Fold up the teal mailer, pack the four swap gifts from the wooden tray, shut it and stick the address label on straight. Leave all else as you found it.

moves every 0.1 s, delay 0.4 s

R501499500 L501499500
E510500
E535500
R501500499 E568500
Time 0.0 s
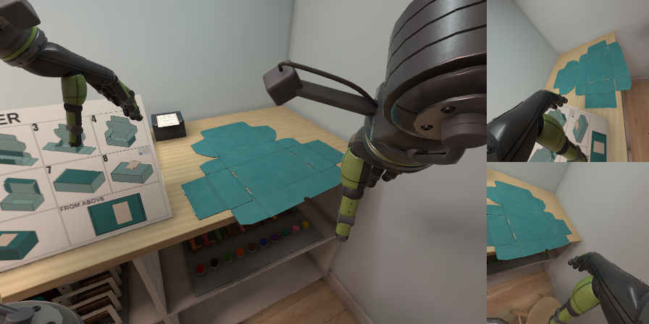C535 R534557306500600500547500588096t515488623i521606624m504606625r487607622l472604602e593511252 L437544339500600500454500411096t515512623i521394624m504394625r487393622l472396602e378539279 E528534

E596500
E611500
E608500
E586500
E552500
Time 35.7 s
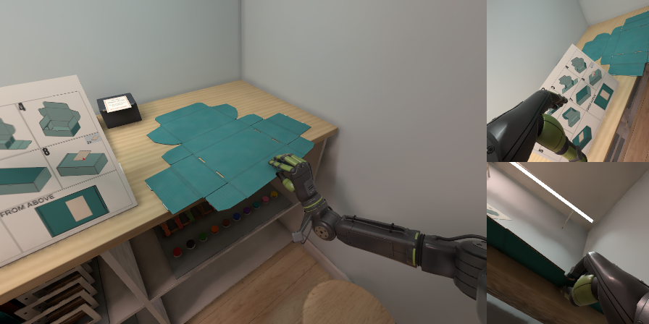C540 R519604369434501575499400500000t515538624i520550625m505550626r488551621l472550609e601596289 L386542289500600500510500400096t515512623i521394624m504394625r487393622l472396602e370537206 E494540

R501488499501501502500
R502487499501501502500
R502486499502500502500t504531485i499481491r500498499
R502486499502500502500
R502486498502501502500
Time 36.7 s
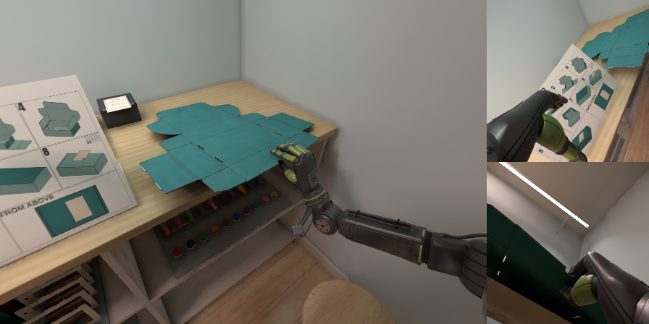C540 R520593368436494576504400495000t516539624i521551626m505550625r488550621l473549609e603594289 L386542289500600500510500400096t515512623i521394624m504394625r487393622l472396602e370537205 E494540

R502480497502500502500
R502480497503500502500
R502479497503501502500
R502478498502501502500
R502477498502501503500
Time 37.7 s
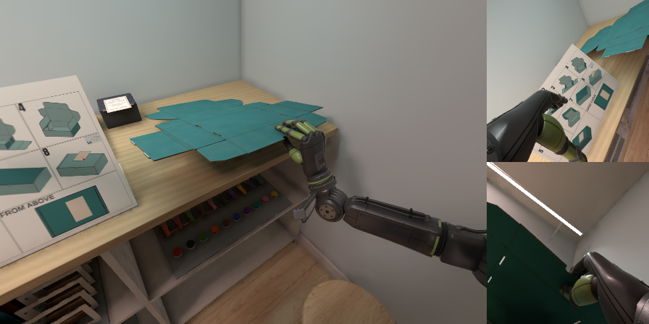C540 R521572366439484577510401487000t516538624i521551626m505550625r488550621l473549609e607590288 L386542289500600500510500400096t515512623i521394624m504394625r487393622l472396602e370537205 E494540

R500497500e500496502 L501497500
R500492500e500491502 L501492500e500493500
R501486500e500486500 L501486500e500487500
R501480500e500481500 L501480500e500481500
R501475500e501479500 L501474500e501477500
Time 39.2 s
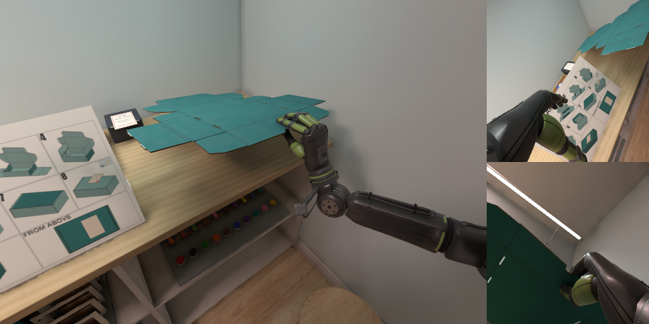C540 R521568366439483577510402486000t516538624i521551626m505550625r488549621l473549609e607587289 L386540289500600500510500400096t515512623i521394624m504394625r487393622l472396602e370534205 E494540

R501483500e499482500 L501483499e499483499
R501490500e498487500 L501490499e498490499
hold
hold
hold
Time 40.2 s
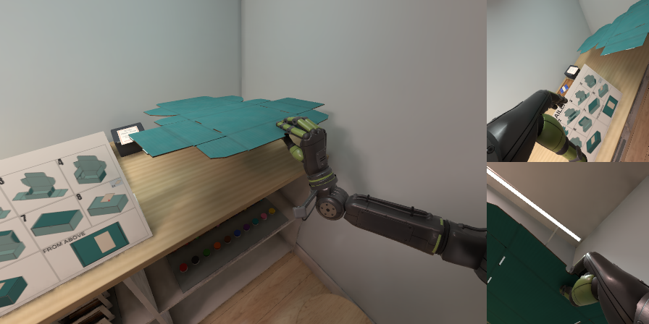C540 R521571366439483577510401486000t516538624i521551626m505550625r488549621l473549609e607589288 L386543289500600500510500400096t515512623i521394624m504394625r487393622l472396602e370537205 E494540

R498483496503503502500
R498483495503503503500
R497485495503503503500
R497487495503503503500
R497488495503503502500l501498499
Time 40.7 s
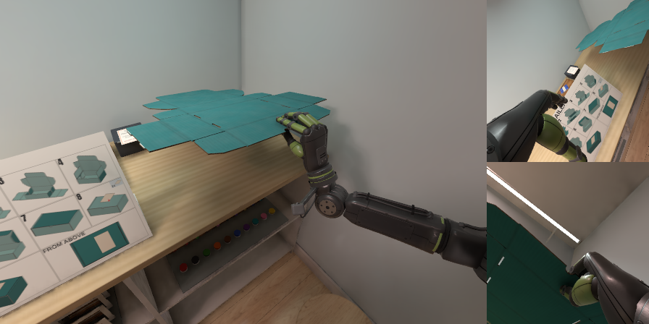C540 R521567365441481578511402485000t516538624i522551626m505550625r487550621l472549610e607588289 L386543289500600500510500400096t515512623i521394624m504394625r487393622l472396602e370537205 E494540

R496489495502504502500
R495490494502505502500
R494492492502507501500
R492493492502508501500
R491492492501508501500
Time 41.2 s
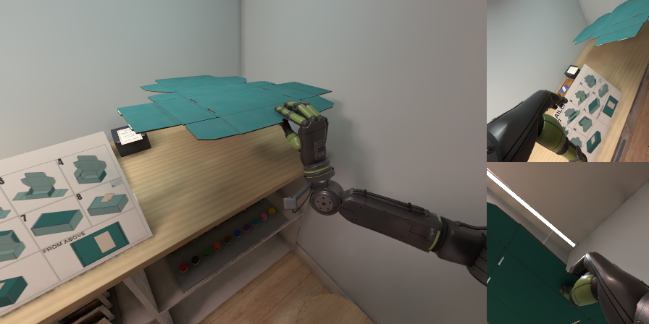C540 R519559363446475581514403479000t516538624i522551626m505550625r487550621l472549610e605589290 L386543289500600500510500400096t515512623i521394624m504394625r487393622l472396602e370537205 E494540

R491492491501507501500e492504506
R491493489502507500500
R490493489502508500500
R489493489501508501500
R488493489501507501500
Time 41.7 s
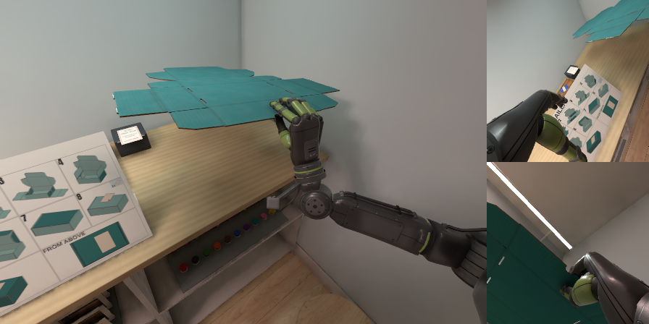C540 R516556360456473586513404476000t516538624i522551626m505550625r487550621l472549609e601593291 L386543289500600500510500400096t515512623i521394624m504394625r487393622l472396602e370537205 E494540

R487494488502507501500
R486494487502507501500
R485495486501507501500m500492496l502498499
R484496486501508500500
R483497486502508500500
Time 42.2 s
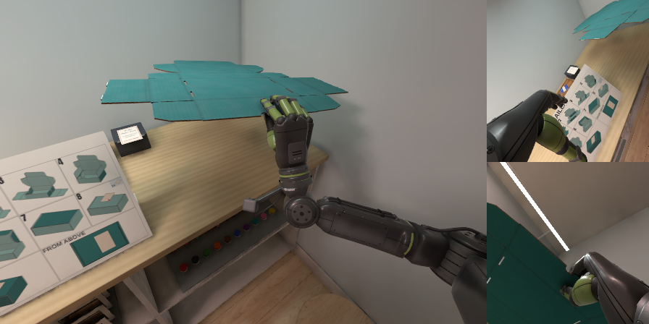C540 R510552355470472591509404473000t516538624i522551626m505550625r487550621l472549609e595597295 L386542289500600500510500400096t515512623i521394624m504394625r487393622l472396602e370537205 E494540

R483497485502507501500e474508507
R482497485502507501500
R481497484501507500500
R485498487501506500500
R494498493
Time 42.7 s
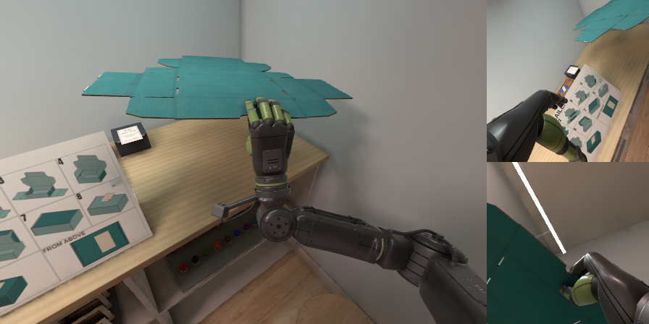C540 R501550348484470594505405470000t516538624i522551626m504550626r487550621l473549609e582604298 L386542289500600500510500400096t515512623i521394624m504394625r487393622l472396602e370537205 E494540

R500499498
hold
hold
hold
hold
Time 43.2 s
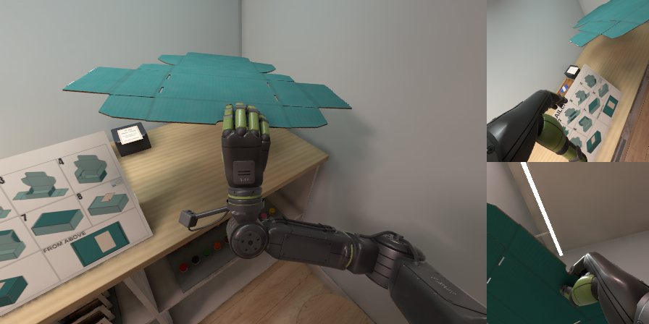C540 R493549341495469595502405469000t516539624i522551626m504550626r487550621l473549609e570608300 L387543289500600500510500400096t515512623i521394624m504394625r487393622l472396602e371537205 E494540

R501498498
hold
hold
hold
B499502502
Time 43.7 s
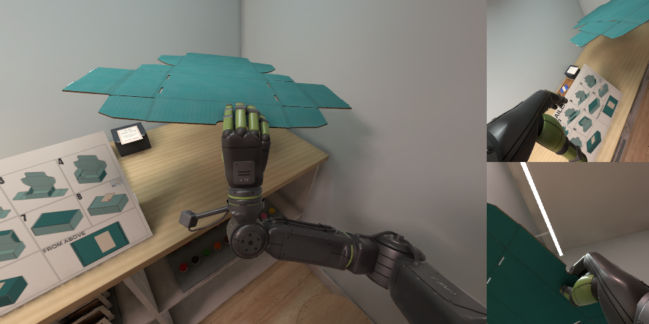C540 R493549341495469595502405469000t516538624i522551626m504550626r487550621l473549609e570608300 L387543289500600500510500400096t515512623i521394624m504394625r487393622l472396602e370537205 E494540

B496507507
B492515515
B487524523
Ri497478489r501499500l500498499 B482532530
B478539536
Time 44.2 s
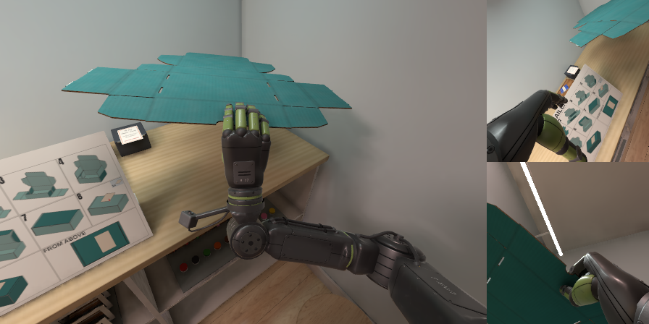C540 R493549341495469595502405469000t516538624i522551626m504550626r487550621l473549609e570608299 L387542289500600500510500400096t515512623i521394624m504394625r487393622l472396602e370537205 E494540

B475545542
B472549547
B469552550
Rr499500500 B468554552
B467556554
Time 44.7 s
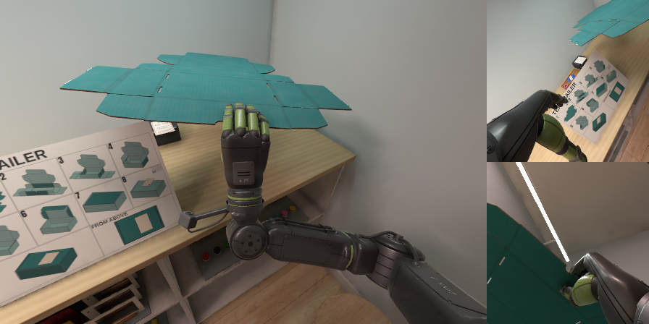C540 R493549340494469595502405469000t516539624i521551626m504549626r488549622l472549609e569608299 L386542288500600500510500400096t515512623i521394624m504394625r487393622l472396602e370537204 E494540

B467556554
Ri499479490r501496498l503499499 B469554552
B470551549
B472548546
Rr500498499l501500500 B476542540
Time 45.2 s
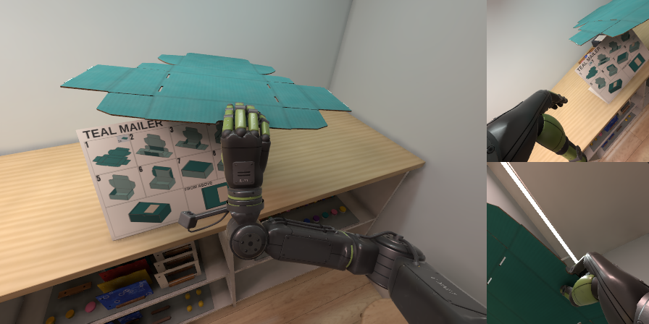C540 R493549341495469595502405469000t515539624i520551626m504550626r488550622l472549609e565608299 L386542289501600500510500400096t515512623i521394624m504394625r487393622l472396602e368537200 E494540

B480536534
B484529528
B488521520
B493513512
Rl499500500
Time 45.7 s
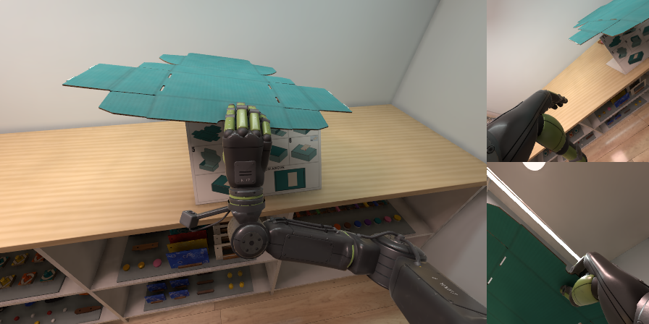C540 R494549341495469595502405469000t516539624i520551626m504549626r488549621l474549609e572608300 L387543289501600500510500400096t515512623i521394624m504394625r487393622l472396602e372537206 E494540

B500503501
B501507499
B502514500
B502520500
B501525500
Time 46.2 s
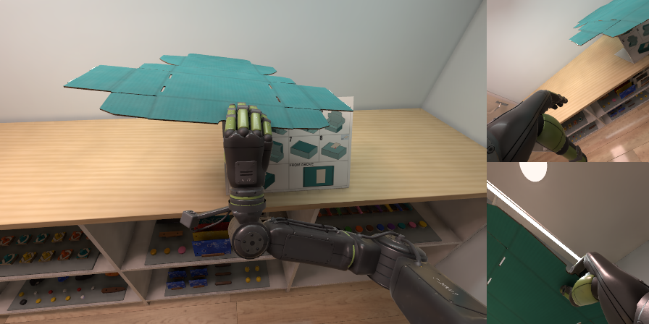C540 R494549341495469595502405469000t515539624i520551626m504550626r488549621l473550609e572608300 L388543289501600500510500400096t515512623i521394624m504394625r487393622l472396602e372537206 E494540

B502530500
B503535500
B503539500
B503543500
B503546500
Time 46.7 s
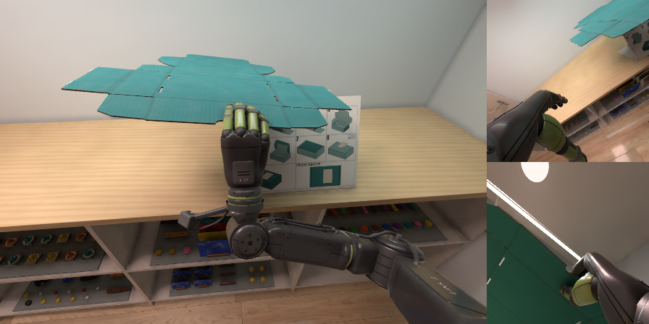C540 R493549341495469595502405469000t515539624i520551626m504550626r487549621l472550609e568608299 L386542289500600500510500400096t515512623i521394624m504394625r487393622l472396602e368537205 E494540

B504550500
B504553500
B504556500
B504558500
B505559500
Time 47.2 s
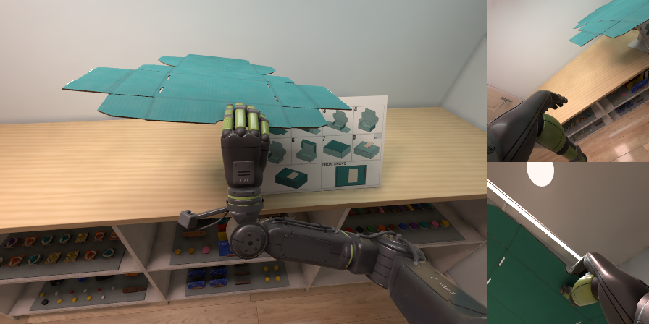C540 R493549341494469595502405469000t515539624i520551626m504550626r487549621l472550609e570608299 L386542289500600500510500400096t515512623i521394624m504394625r487393622l472396602e370537205 E494540

B505560500
B505560500
B504561500
B504561500
B505560500
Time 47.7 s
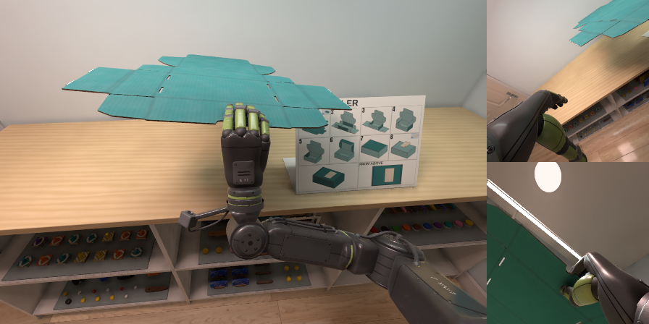C540 R493549341494469595502405469000t515539624i520551626m504550626r487549621l472550609e570608300 L386542289500600500510500400096t515512623i521394624m504394625r487393622l472396602e370537205 E494540

B505559500
B504557500
B504554500
B504551500
R502499499 B503547500
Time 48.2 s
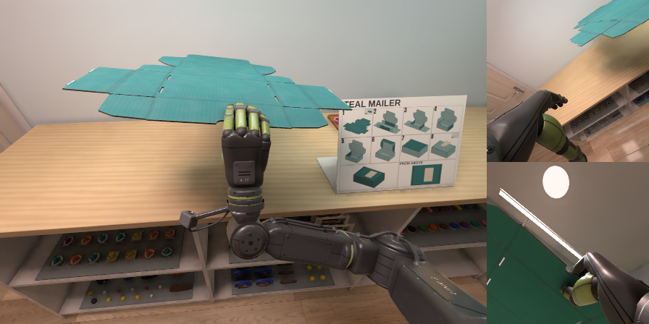C540 R493549341495469595502405469000t515539624i520551626m504550626r487549621l472550609e567608300 L387543289500600500510500400096t515512623i521394624m504394625r487393622l472396602e367537205 E494540

B503544500
B503540500
B503535500
B502531500
B502526500
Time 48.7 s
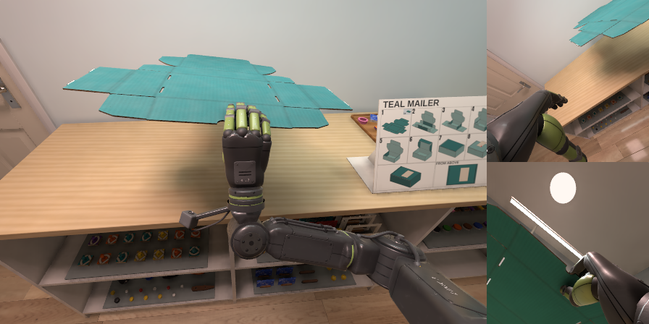C540 R493549341494469595502405469000t515539624i520551626m504550626r487549621l472550609e571608299 L387543289501600500510500400096t515512623i521394624m504394625r487393622l472396602e371537205 E494540

B502521500
B501515500
B501510500
hold
hold
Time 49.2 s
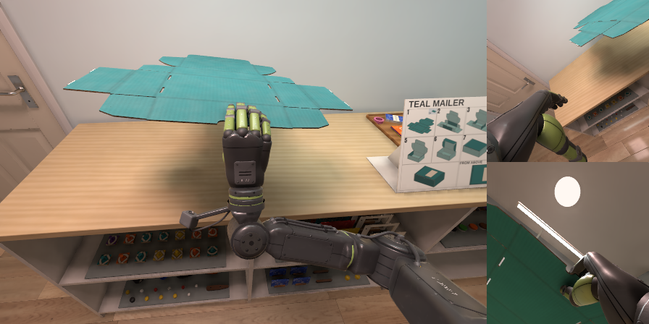C540 R494549341495469595502405469000t515539624i520551626m504550626r487549621l472550609e571608299 L387543289501600500510500400096t515512623i521394624m504394625r487393622l472396602e371537205 E494540

hold
hold
hold
hold
R501499499 Lt511493502i500495498m500498500
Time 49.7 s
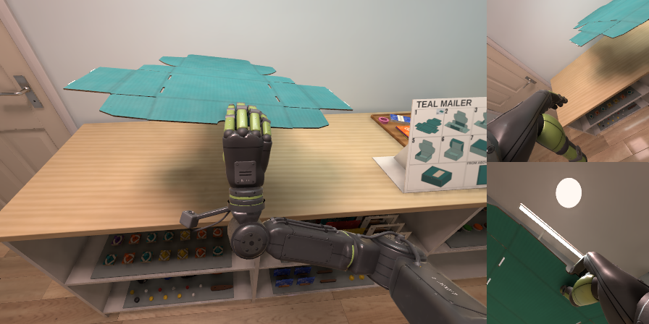C540 R494549341495469595502405469000t515539624i520551626m504550626r487549621l472550609e571608299 L387543289500600500510500400096t515512623i521394624m504394625r487393622l472396602e371537205 E494540

Lt543468499i502485493m500490498r500495498l499499499
Lt559437483i504470481m500476494r498486495l496494496
Lt544415463i505471479m500462483r496472485l492487490
Lt500414453i504477479m500466480r496470481l491485487
Lt483445467i502490489m501484488r497480484l492488488
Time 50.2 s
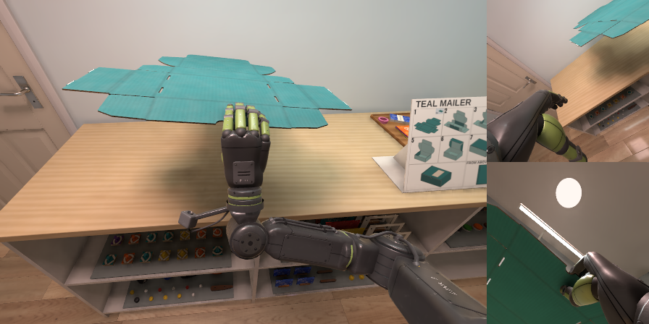C540 R493549341494469595502405469000t515539624i520551626m504550626r487549621l472550609e570608300 L387543289501600500510500400096t517511624i521393624m504393625r487393622l472396602e371537205 E494540

Lt480475486m501491492r498490490
Lt488493498r499495494
Lt494496499r500496496l499496496
Lr500497496 B501504494
Lr500498497 B504512482
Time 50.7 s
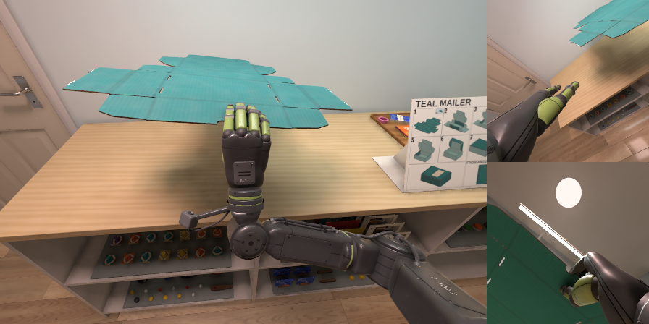C540 R493549341495469595502405469000t515539624i520551626m504550626r487549621l472550609e570608299 L387543289500600500510500400034t567404578i526359600m504351606r483358602l463383592e370537205 E494540

Lr500500499l499498497 B507522467
Ll499498497 B510530454
Lr500501501 B513537443
B515542435
B516545430
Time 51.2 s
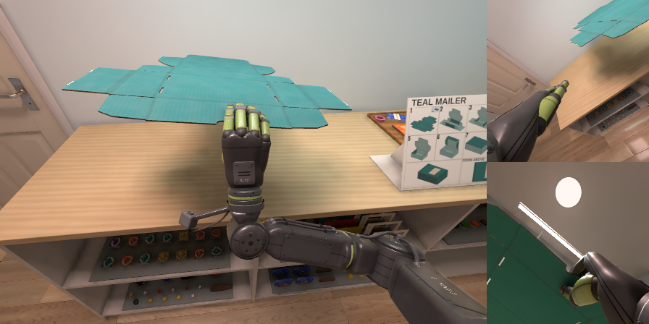C540 R493549341495469595502405469000t515539624i520551626m504550626r487549621l472550609e569608300 L386542289500600500510500400028t556396575i526359601m505347603r482355597l461379588e369537206 E494540

B517545430
B516544431
B514540437
B512534447
B509526459
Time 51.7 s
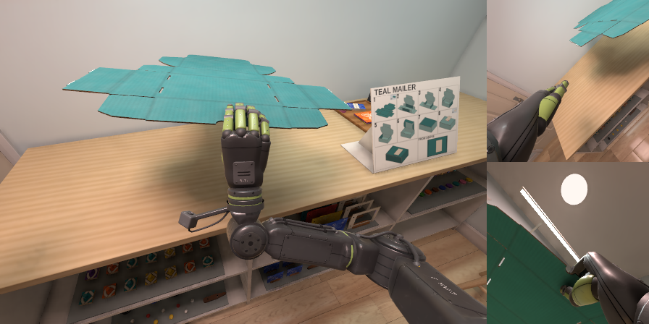C540 R493549341494469595502405469000t515539624i520551626m504550626r487549621l472550609e570608300 L386543289501600500510500400028t556396575i526359601m505347603r482355597l461379588e371537206 E494540

B506517473
L505497498 B503508487
hold
hold
hold
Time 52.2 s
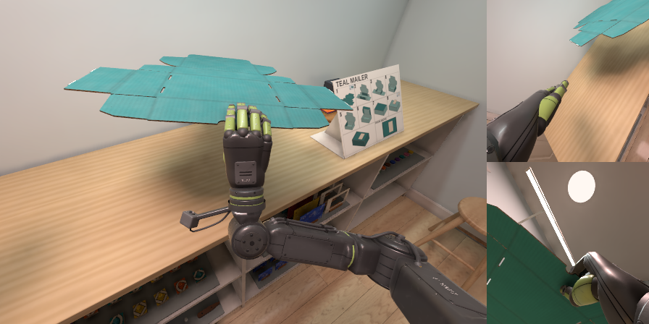C540 R494549341494469595502405469000t515539624i520551626m504550626r487549621l472550609e572608299 L387543289501600500510500400028t556396575i526359601m505347603r482355597l461379588e372536205 E494540

R498499500
hold
hold
hold
Rt502532484r501497499l499499500
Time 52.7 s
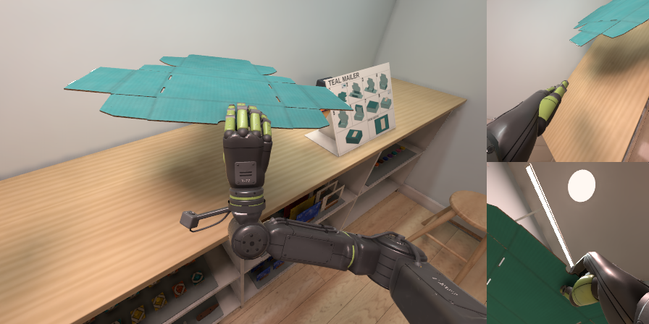C540 R493549341495469595502405469000t515539624i520551626m504550626r487549621l472550609e570608300 L387542289500600500510500400028t556396575i526359601m505347603r483355597l461379588e370537205 E494540

hold
hold
E513505
E537513
Rl501498500 E560520
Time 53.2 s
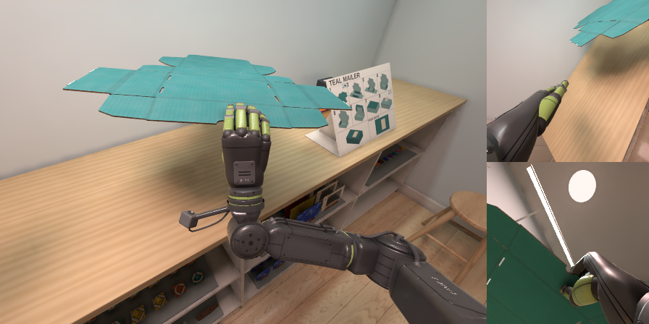C540 R493549341495469595502405469000t515539624i520551626m504550626r488549621l472550609e570608299 L387543289500600500510500400028t556396575i526359601m505347603r483355597l461379588e370537205 E494540

E566522
E550517
hold
hold
hold
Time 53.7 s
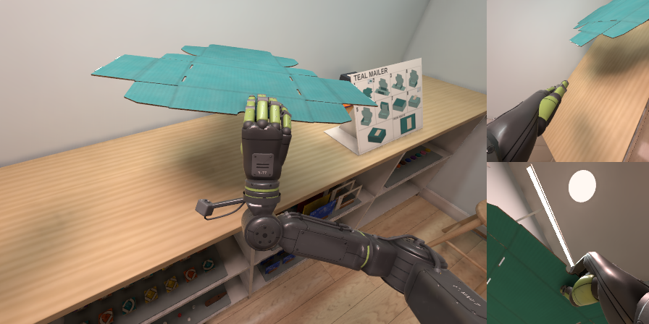C543 R507548341506469595498405469000t515539624i520551626m504550626r488549622l471549609e579607290 L395542303500600500497500400028t556396575i526359601m505347603r483355597l461379588e368536221 E502542

hold
hold
hold
R500506493501497500500 L497518511501504499500
R499513487501495500500 L494537523502509499500e494526506
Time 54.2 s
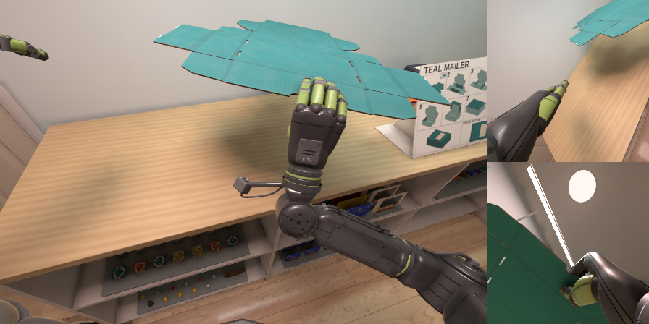C546 R526547338523469592493405470000t515539624i520551626m504550626r488549621l472549610e588606276 L409540320500600500480500402028t556396575i526359601m505347603r483355597l461379588e369535244 E511546

R497516487501494499500 L495544529502511499500
R499515487501494499500 L496544529503511499500
R499515486501494499500 L497543527503511499500
R500516486501494500500 L496541525503510499500
R499516487500493500500t501531484l502499499e508500490 L495540524503510499500
R498516489500494499500 L494540524503510499500
